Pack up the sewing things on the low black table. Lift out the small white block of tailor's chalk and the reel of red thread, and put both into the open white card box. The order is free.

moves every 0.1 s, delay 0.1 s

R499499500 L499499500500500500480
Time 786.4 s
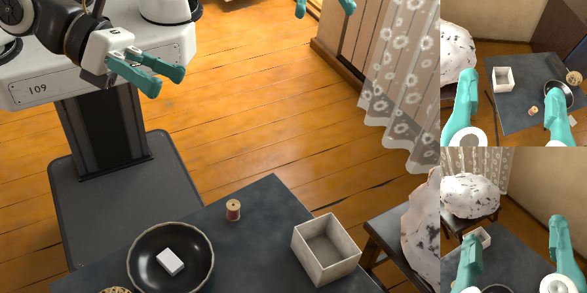C546 R485584356588528463477456413072e395520417 L545598421510538408401499489072e486521459

L499502496
L500507491501499500500
L502516480502497501500
L503525469503494501500
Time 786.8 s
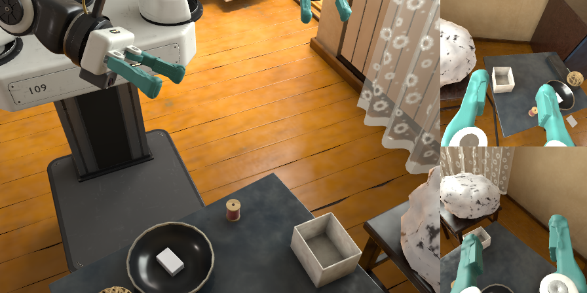C546 R485584356588528463477456413072e395520417 L545600419511538408401499488052e487521459

L503532460504493502500
L502536456505492502500
L500537455506491502500
L497538455506491501500
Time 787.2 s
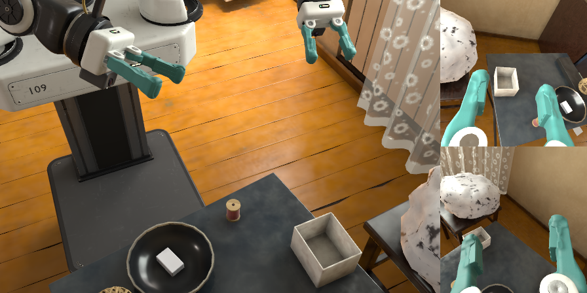C546 R485584356588529463477456413072e395520417 L547612404517543411402497480052e495523460

L493536460505491502500
L491531468505493502500
L490526473504494502500
L489524476504494501500e511508465
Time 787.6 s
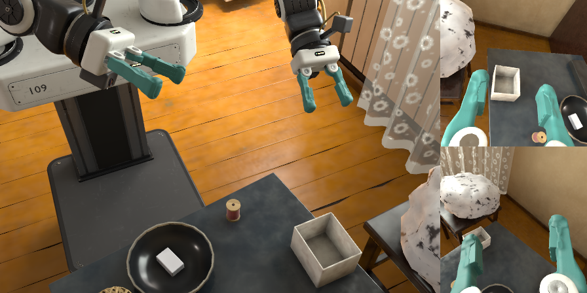C546 R485584356588529463477456413072e395520417 L545625390524549416405496470052e507528457

L487524477504494501500e499506445
L485523477504494501500e489506437
L483524477504493501500e486509440
L477528476505492501500e481514440
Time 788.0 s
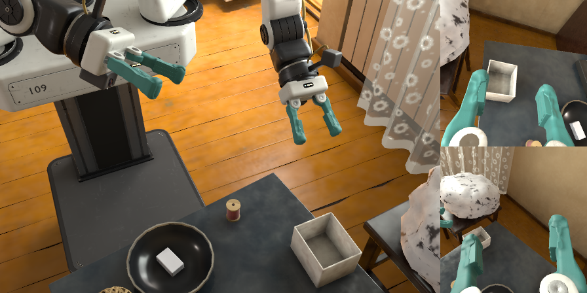C546 R485584356588529463477456413072e395520417 L540635380529553420407495463052e509532441

L470531475505492501500e475518439
L463533475506491501500e468521442
L458533478506491501500e463521448
L453532482505491501500e459522455
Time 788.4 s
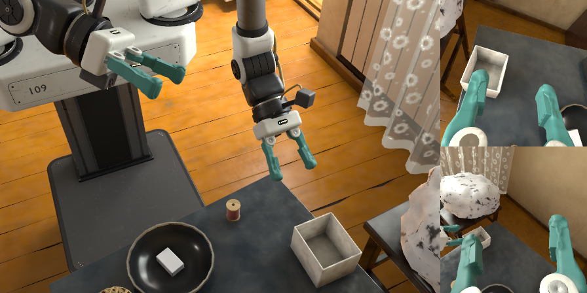C546 R485584356588529463477456413072e395520417 L529647371535559427411496454052e501538419

L450530485505492501500e455522461
L447529487505492502500e446521467
L447527489505492502500e437521474
L445526491505492501500e430522482
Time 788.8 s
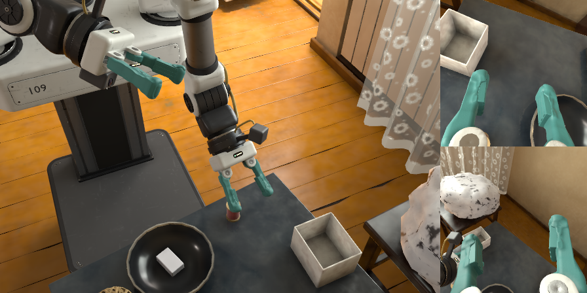C546 R485584356588529463477456413072e395520417 L511659365540564435417497445052e485546403

L444525493504493501500e427522491
L443524494504493501500e424523501
L445523496504493502500e425523511
L446521496504494502500e428524519
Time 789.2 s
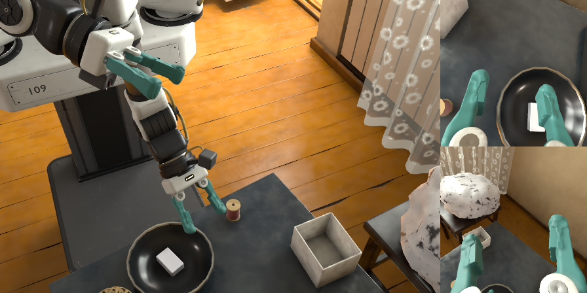C546 R485584356588529463477456413072e395520417 L491668362545568442422499437052e459555398

L450519497504494501500e434525525
L460515498503496501500e449522525
L473510499502497501500e466516520
L487504500e483509511
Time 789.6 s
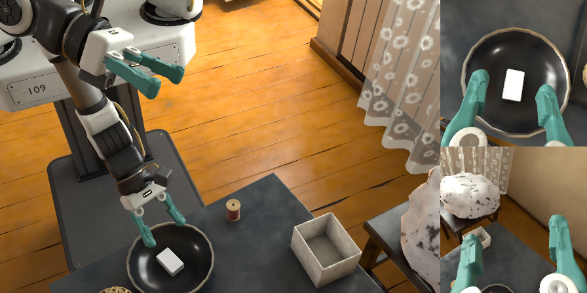C546 R485584356588528463477456413072e395520417 L473675360547572449426500432052e434563406

hold
hold
hold
hold
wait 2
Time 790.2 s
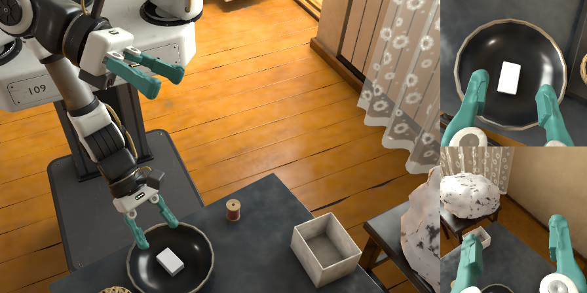C546 R485584356588528463477456413072e395520417 L471676360547572450427500432052e430566409

L501498501
hold
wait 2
L501506497499499500500e494510501
L503513495e489520502
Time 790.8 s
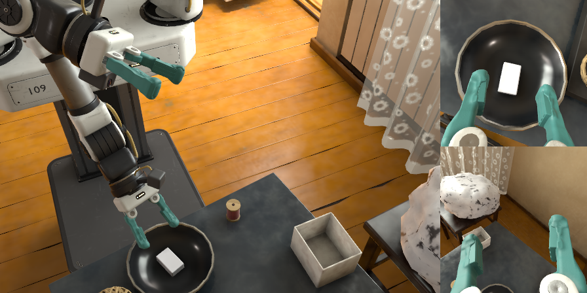C546 R485584356588528463477456413072e395520417 L472676360547572450427500432052e430565409

L504524493499498500500e485535502
L504530493e484541504
L503531495500499500500e487542504
L501526499
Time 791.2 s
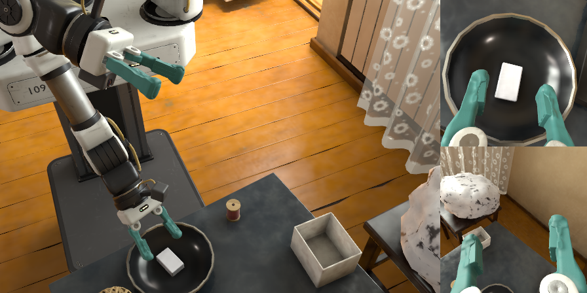C546 R485584356588528463477456413072e395520417 L473684358549572450429500430052e425576409

L499518501
L499511501
hold
hold
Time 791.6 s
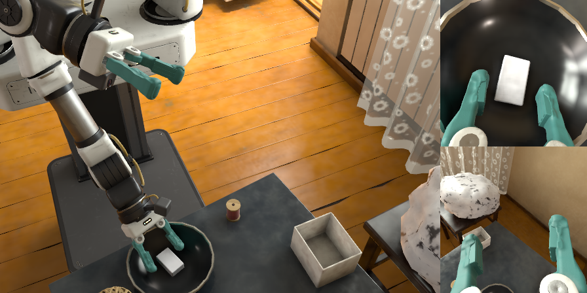C546 R485584356588529463477456413072e395519417 L473692357549572450429500430052e424585410

hold
L500499500500500500470
hold
hold
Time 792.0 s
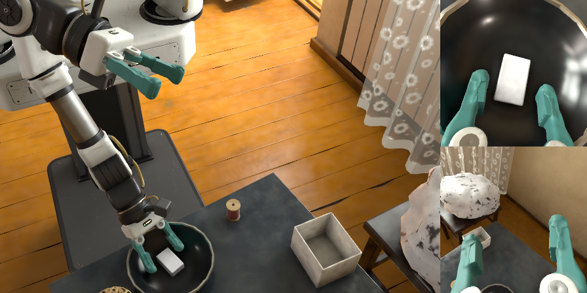C546 R485584356588528463477456413072e395519417 L473692357549572450429500430052e424586410

hold
hold
hold
hold
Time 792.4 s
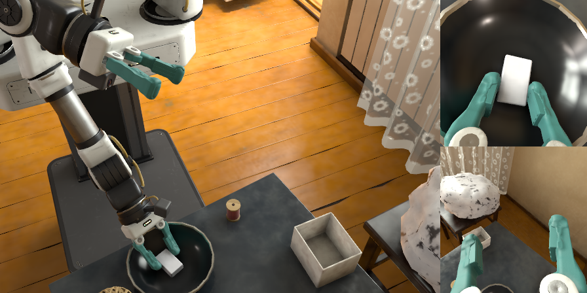C546 R485584356588528463477456413072e395519417 L473692357549572450429500430029e424586410

hold
L500499501
L500495501500500500490
L501488501e497492504
L502477501500501500500e495483508
L505468500500503500500e498474507
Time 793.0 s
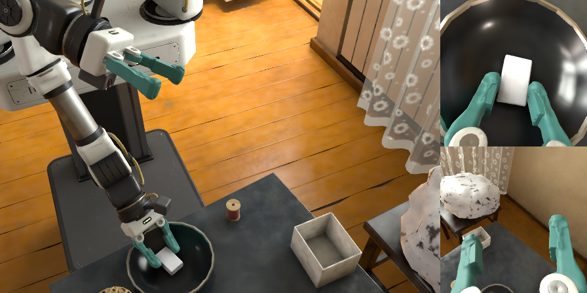C546 R485584356588528463477456413072e395519417 L473690357549572450429500430029e423584410

L510461501501505501500e509461499
L515459501502507501500e523452490
L515467501502506501500e525459489
L511478500501505501500e521472492
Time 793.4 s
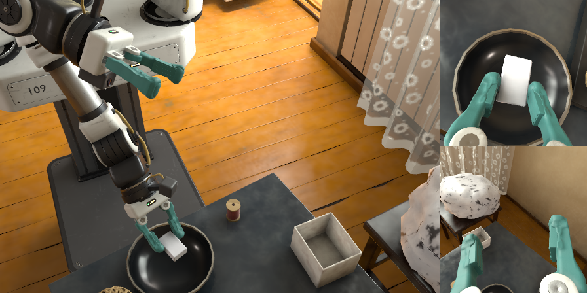C546 R485584356588528463477456413072e395520417 L477676357544573448424500435029e426571410

L506489500
hold
hold
hold
L500499501
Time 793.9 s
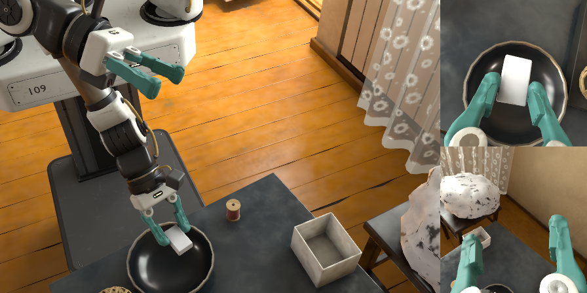C546 R485584356588528463477456413072e395520417 L479672357542574447422500438029e432563409

Le508495495
L501499501e514492492
L506499500500501500500e515493491
L512498501501502501500e512496493
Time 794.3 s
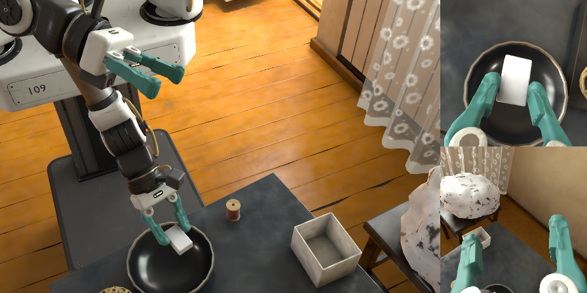C546 R485584356588528463477456413072e395520417 L479672357542574447422500438029e434562407

L526497502501503501500e520496488
L540496503501504501500e536493480
L552496503502505501500e551490476
L555495502502506502500
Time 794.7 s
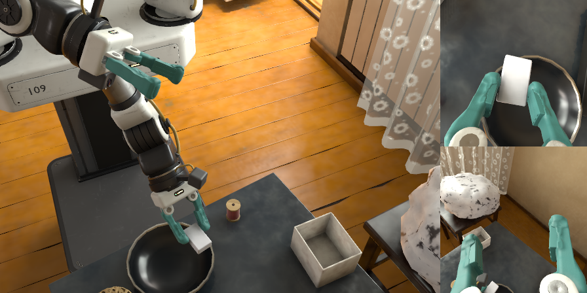C546 R485584356588528463477456413072e395520417 L490671358539575447419501441029e442560403

L557496503502506502500
L558495503501506501500
L557497504502506501500
L557498503502506501500
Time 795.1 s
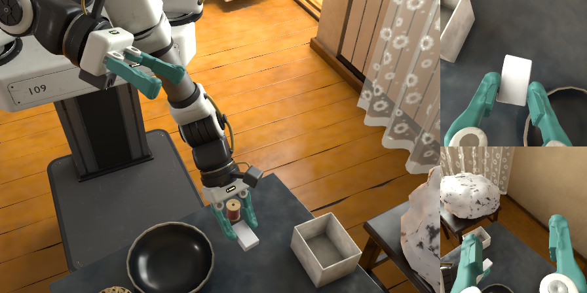C546 R485584356588528463477456413072e395520417 L512670359534577446415501447029e463557396

L556499503502506502500
L556499503501506501500e557501505
L555499504501506501500e554503508
L553499504502506501500e550504511
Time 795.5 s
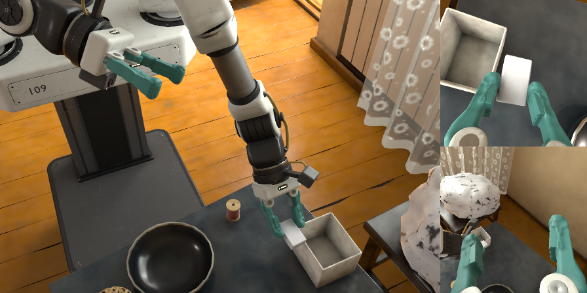C546 R485584356588528463477456413072e395520417 L533670360529579445411500454029e484558396

L541499503e537505510
L528499502501503501500
L514499501
hold
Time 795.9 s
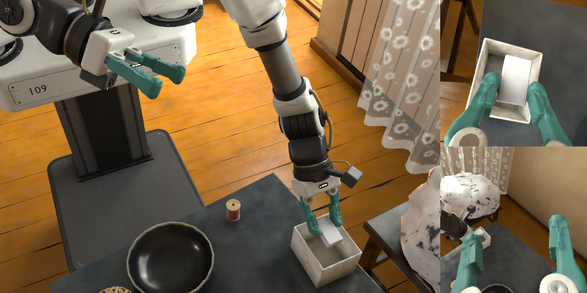C546 R485584356588529463477456413072e395520417 L548670361524580445409500459029e499559400

hold
L499498500500500499500
hold
hold
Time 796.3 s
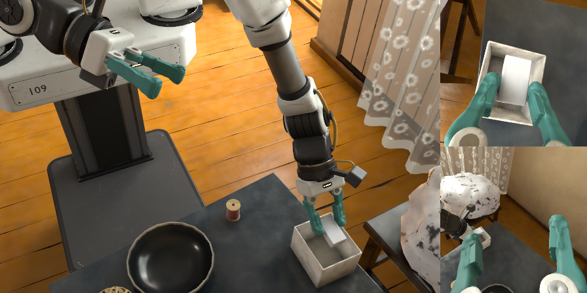C546 R485584356588529463477456413072e394520417 L548670361524580445409500459029e500559400

L498505500
L498511499500499500500
L499522497501499501500
L500528495503499501500
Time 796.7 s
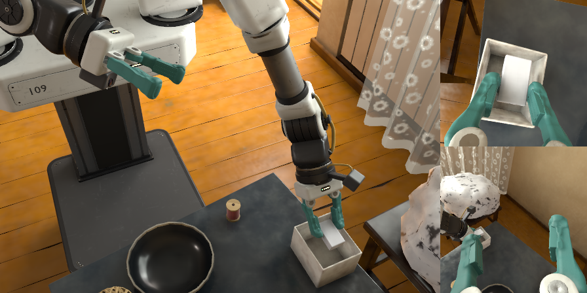C546 R485584356588529463477456413072e394520417 L548673360525580446409500459029e500561399

L501533495504500501500
L501531495504500501500
L501526496
L501520497502500501500
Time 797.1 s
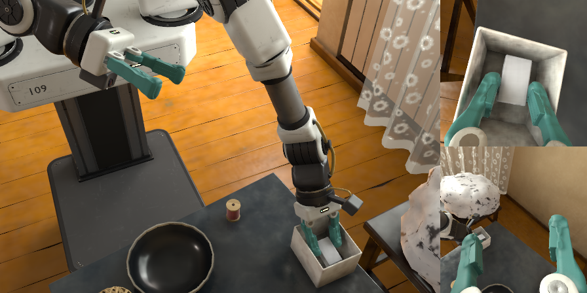C546 R485584356588529463477456413072e394520417 L549685358523583450409500459029e502571396

L501513498
L500508499500500500515
L499503500500500500508
L499501500
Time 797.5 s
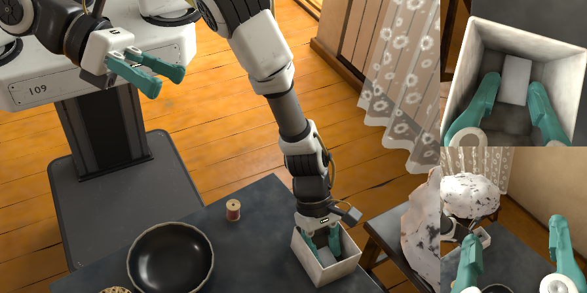C546 R485584356588529463477456413072e394520417 L549690357522584450409500459029e504577396

hold
hold
hold
hold
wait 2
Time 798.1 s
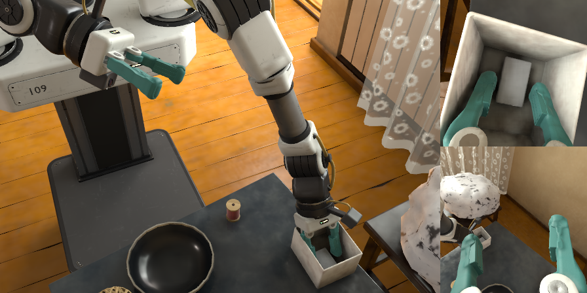C546 R485584356588529463477456413072e394520417 L549691357522584451409500459037e504577396

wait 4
L498494501
L498489502
L498478504498500499500
L497469507497500499500
L495459509496500498500e491464507
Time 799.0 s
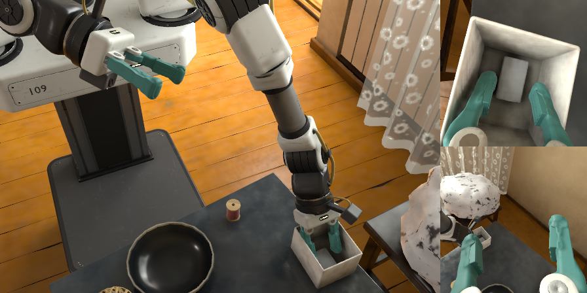C546 R485584356588529463477456413072e394520417 L549687358523584450409500459037e503574396

L491458511496500498515e489462509
L481466516496500498500
L468479521
L456493525
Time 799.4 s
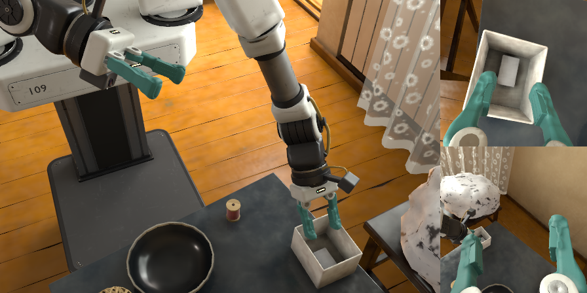C546 R485584356588529463477456413072e395520417 L545673362525580446409500458037e498561398

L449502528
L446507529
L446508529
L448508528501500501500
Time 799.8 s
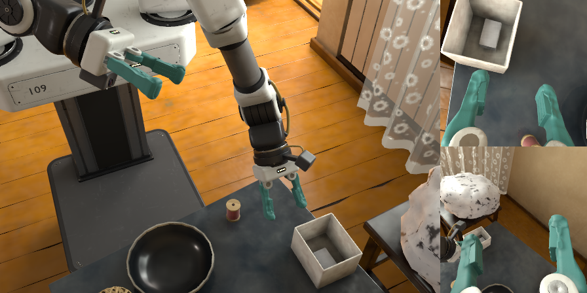C546 R485584356588529463477456413072e395520417 L527672372525580445409500458052e486557396

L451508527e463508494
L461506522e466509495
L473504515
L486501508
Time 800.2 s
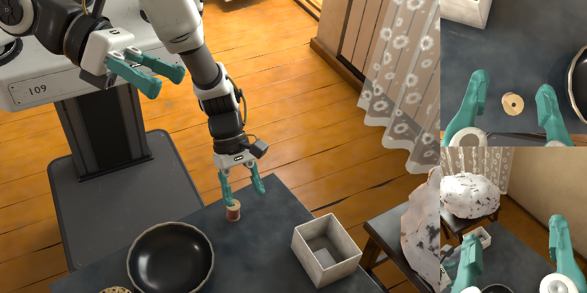C546 R485584356588529463477456413072e395520417 L509674381525580446409500458052e473560394

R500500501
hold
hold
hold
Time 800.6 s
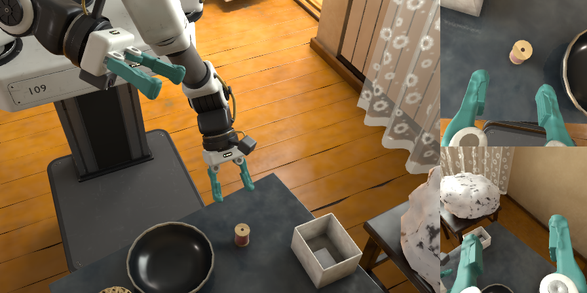C546 R485584356588529463477456413072e395520417 L506675383524581446409500458052e470560394

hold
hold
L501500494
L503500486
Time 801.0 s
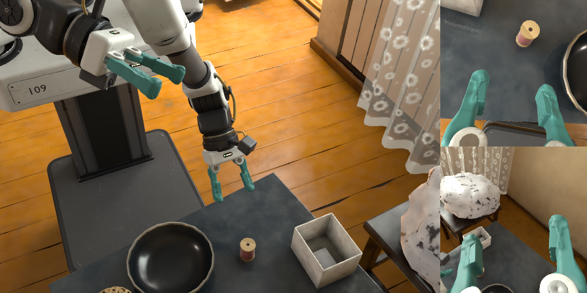C546 R485584356588528463477456413072e395520417 L506675383524581446409500458052e470560394

L507500474500501500500
L510499464501501500500
L512499457
L512498456e510497501
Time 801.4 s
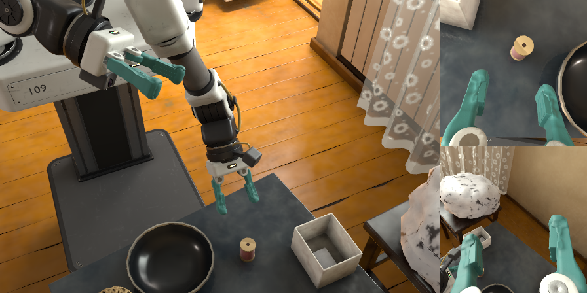C546 R485584356588529463477456413072e395520417 L508675374524581446409500459052e471560394

L510498465500501499500
L507498476
L503499489
hold
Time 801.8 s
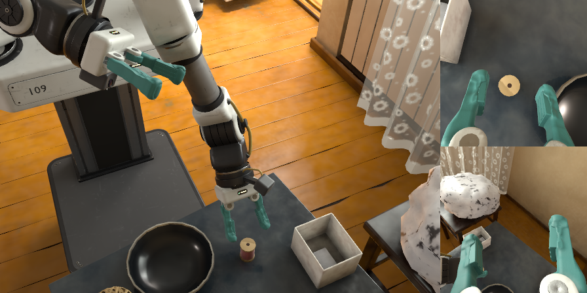C546 R485584356588529463477456413072e395520417 L513675360524581446408501460052e474560394

hold
hold
L499504501
L499510501500500501500
L498520501
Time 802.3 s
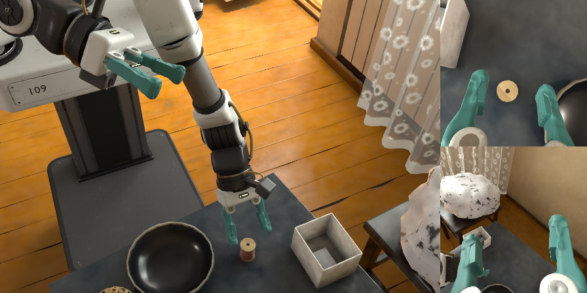C546 R485584356588528463477456413072e395520417 L513676359524581446408501460052e474560394

L499526502
L499526502
L499521501
L499514501
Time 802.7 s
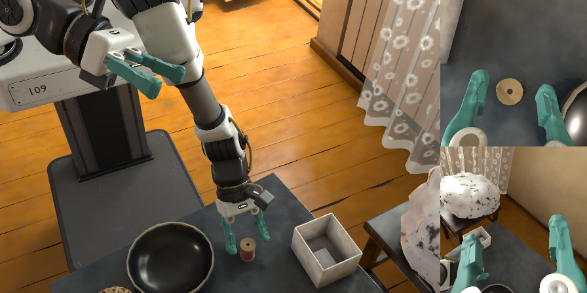C546 R485584356588529463477456413072e395520417 L513685360523581446408500460052e474569390

L499508501
hold
hold
hold
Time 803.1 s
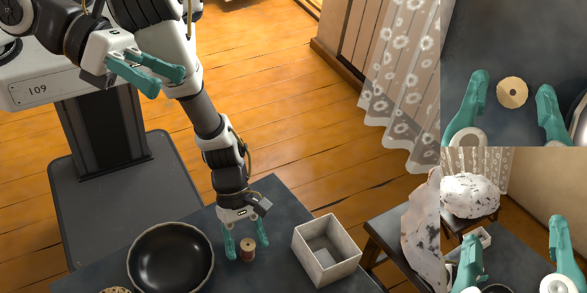C546 R485584356588529463477456413072e395520417 L512689360523581446408500460052e474573389

L500499500500500500468
hold
hold
hold
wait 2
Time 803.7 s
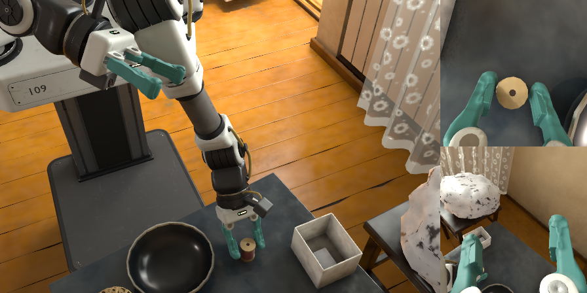C546 R485584356588528463477456413072e395520417 L512689360523581446408500460029e474573389

hold
hold
L499496501
L499492501
L501482500
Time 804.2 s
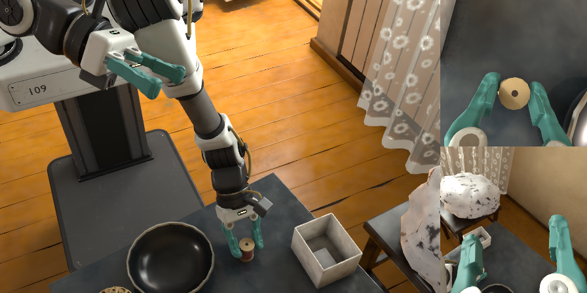C546 R485584356588529463477456413072e395520417 L512688360523581446408500460028e474573389

L504472500e506472508
L508463500501500501500
L513460501502499501500
L515464501502499501500
